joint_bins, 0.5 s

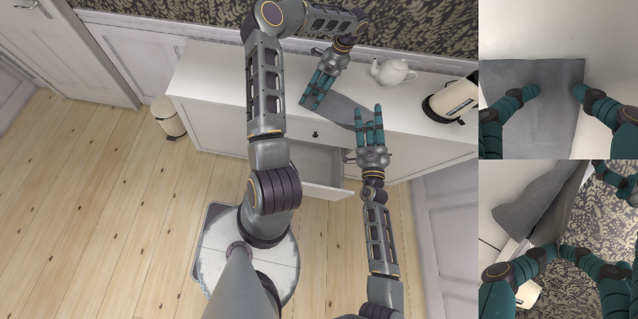R joints 5 117 65 83 86 6 119, 496 676 922, 3 100 0, -62 2 79, 0, tips 0 -16 230, 37 142 224, 0 11 232, -37 124 232. L joints -66 -51 -102 84 -67 74 -146, 251 907 888, -1 -1 -100, 39 92 -1, 58, tips 0 41 230, 37 -155 214, 0 -45 234, -37 -161 209. Torso joints 58. Camera -38 61 1735, -7 36 -93, 98 19 0

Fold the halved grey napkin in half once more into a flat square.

113 106 99 126 134 172 102 0 128 128 128 128 128 128 128 128 128 128 128 128 131 134 133 128 133 133 127 79 128 130 128 128 127 128 128 128 128 128 127 127 128
